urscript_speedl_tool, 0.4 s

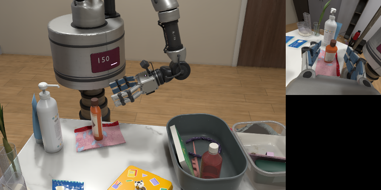R -103 593 1028, -93 33 -15, -16 1 99, 86. Camera 788, 0 50 86, 100 0 0

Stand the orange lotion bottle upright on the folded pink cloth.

speedl(in_tool([0.023, 0.001, -0.014, 0.00, 0.00, 0.00]), a=5)
rq_move(73)
